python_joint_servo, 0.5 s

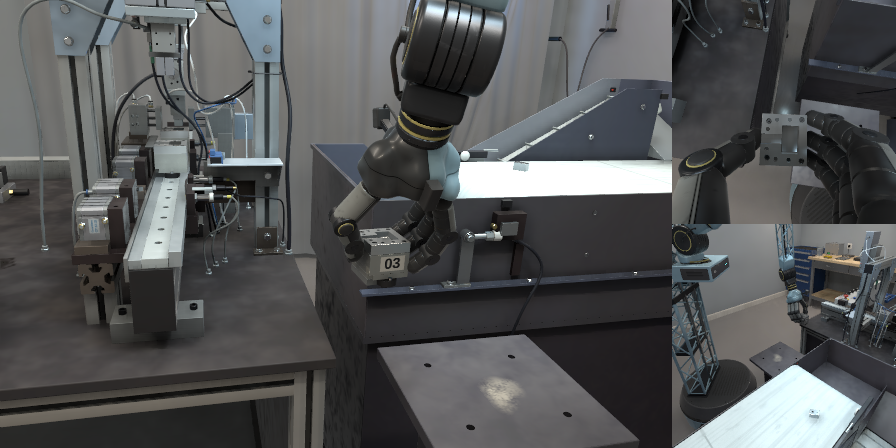R joints 11 54 19 123 -118 35 -116, 657 -22 237, 34 -28 -90, -63 -78 0, 50, tips 0 -38 176, 30 35 178, 0 35 178, -30 35 178. Torso joints 680. Camera 370 577 484, 49 -81 -32, -85 -53 4
arm.servo_j([0.190, 0.942, 0.333, 2.144, -2.062, 0.614, -2.032])
arm.gripper.move(0.050)
arm.move_thumb(0.000, -0.038, 0.176)
arm.move_index(0.030, 0.035, 0.178)
arm.move_middle(0.000, 0.035, 0.178)
arm.move_ring(-0.030, 0.035, 0.178)
torso.move(0.680)

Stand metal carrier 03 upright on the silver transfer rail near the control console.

arm.servo_j([0.068, 0.895, 0.367, 1.931, -1.550, 0.626, -2.405])
arm.gripper.move(0.035)
arm.move_thumb(0.000, -0.024, 0.173)
arm.move_index(0.030, 0.028, 0.177)
arm.move_middle(0.000, 0.028, 0.177)
arm.move_ring(-0.030, 0.028, 0.177)
